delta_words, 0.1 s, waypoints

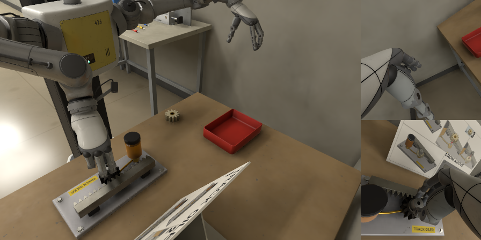R -187 462 408, -1 100 0, 42 1 -91, 16, tips 16 34 133, 26 69 135, 5 65 135, -11 45 62. L 252 330 945, 0 100 0, -80 0 60, 104, tips 9 10 133, 25 -112 135, 7 -113 135, -11 -113 131. Base. Camera 542, 1 61 79, 100 -1 0

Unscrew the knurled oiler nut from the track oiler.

R right 1 up 1 near 1 ccw 45 tipright 1 close 16t501522492i498483494m501493496r500500499 L right 1 down 1 near 2 tipaway 0 B500500500
